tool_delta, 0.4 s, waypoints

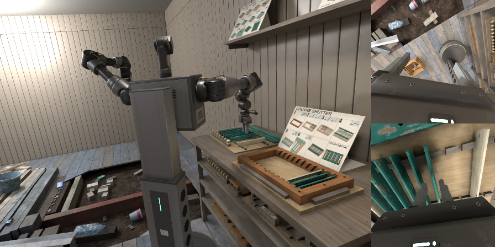R 411 486 1546, 0 100 0, 25 0 -97, 30. L -449 163 1598, 0 100 0, 92 0 -40, 110. Base. Camera 560, -3 24 97, 99 11 0

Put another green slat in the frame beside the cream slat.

R500501531 L500501500 B500500500
